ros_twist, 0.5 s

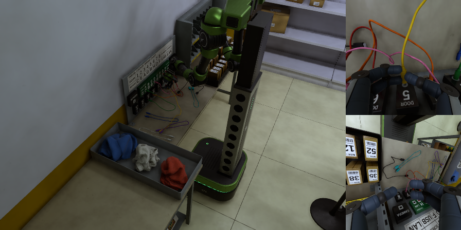R 300 -322 314, 10 46 -88, -24 87 43, 22, tips 0 -20 129, 12 19 131, -12 19 131. L 497 22 108, 13 6 -99, 17 98 9, 3, tips 0 10 127, 12 -11 130, -12 -8 131. Base. Camera -432 1627 1490, 35 -66 -67, -88 -48 1

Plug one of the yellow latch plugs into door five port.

right_twist: {linear: {x: 0.001, y: 0.000, z: 0.000}, angular: {x: 0.00, y: 0.00, z: 0.00}}
right_gripper: {position: 0.023}
right_thumb: {thumb_x: 0.000, thumb_y: 0.000, thumb_z: 0.000}
right_index: {index_x: 0.000, index_y: 0.000, index_z: 0.000}
right_middle: {middle_x: 0.000, middle_y: 0.000, middle_z: 0.000}
left_twist: {linear: {x: 0.046, y: -0.001, z: -0.034}, angular: {x: 0.00, y: 0.00, z: 0.00}}
left_gripper: {position: 0.000}
left_thumb: {thumb_x: 0.000, thumb_y: 0.003, thumb_z: 0.002}
left_index: {index_x: 0.000, index_y: -0.001, index_z: 0.002}
left_middle: {middle_x: 0.000, middle_y: 0.000, middle_z: 0.000}
cmd_vel: {linear: {x: 0.000, y: 0.000}, angular: {z: 0.000}}
